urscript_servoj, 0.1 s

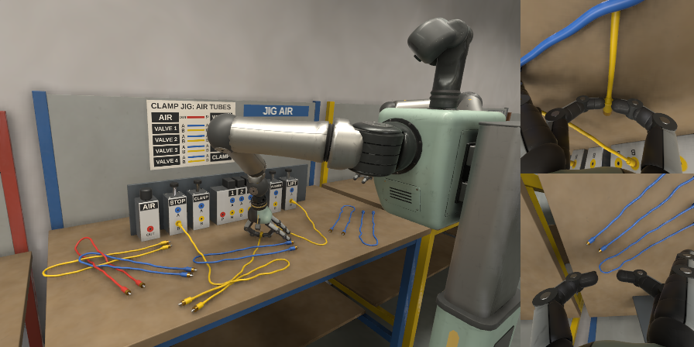R joints 131 63 -129 116 -77 11 49, 476 -365 186, 9 0 -100, 0 100 0, 24, tips 0 -22 129, 23 100 132, 0 20 130, -23 99 132. L joints 96 44 -122 102 -45 -2 14, 548 192 1, 16 -22 -96, 68 73 -6, 6, tips 0 14 127, 23 -108 124, 0 -10 130, -23 -102 129. Torso joints 761. Base. Camera -337 809 527, 80 -54 -25, -55 -83 4
servoj([2.2896, 1.0955, -2.2571, 2.0330, -1.3490, 0.1899, 0.8597]) # right
rq_move(206) # right
set_thumb([0.000, -0.022, 0.129]) # right
set_index([0.023, 0.100, 0.132]) # right
set_middle([0.000, 0.020, 0.130]) # right
set_ring([-0.023, 0.099, 0.132]) # right
servoj([1.6672, 0.7606, -2.1326, 1.7812, -0.7898, -0.0436, 0.2398]) # left
rq_move(242) # left
set_thumb([0.000, 0.014, 0.127]) # left
set_index([0.023, -0.108, 0.124]) # left
set_middle([0.000, -0.010, 0.130]) # left
set_ring([-0.023, -0.102, 0.129]) # left
set_torso([0.761])
set_base([0.000, 0.000, 0.0000])

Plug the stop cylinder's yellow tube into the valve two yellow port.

rq_move(205) # right
set_index([0.023, 0.103, 0.128]) # right
set_middle([0.000, 0.020, 0.131]) # right
set_ring([-0.023, 0.103, 0.128]) # right
servoj([1.6641, 0.7595, -2.1338, 1.7795, -0.7874, -0.0450, 0.2391]) # left
rq_move(255) # left
set_thumb([0.000, -0.003, 0.117]) # left
set_index([0.023, -0.104, 0.128]) # left
set_middle([0.000, 0.017, 0.109]) # left
set_ring([-0.023, -0.103, 0.128]) # left
set_base([0.000, 0.000, -0.0003])
